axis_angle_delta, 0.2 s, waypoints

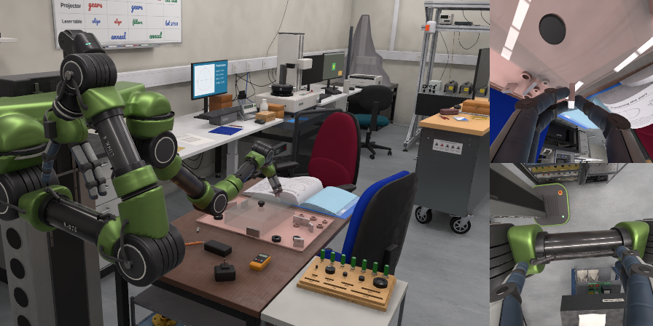R 253 -228 1261, 0 0 -100, 100 0 0, 126, tips 0 -75 146, 12 74 147, -12 74 147. L 189 937 868, 31 30 -90, -65 76 3, 4, tips 0 11 145, 12 -11 147, -12 -10 147. Base. Camera 977 -836 1586, -45 84 -29, 88 48 3

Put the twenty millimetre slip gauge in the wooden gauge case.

right position: -0.2 -0.1 0.0; rotation: 0.31 -0.95 -0.06 0.2
left position: 2.8 -3.0 1.0; rotation: -0.83 0.51 -0.21 0.6; gripper: 0.0; thumb: 0.0 -0.8 -0.3; index: 0.0 0.7 -0.2; middle: 0.0 0.7 -0.3
base: 0.0 0.0 0.0
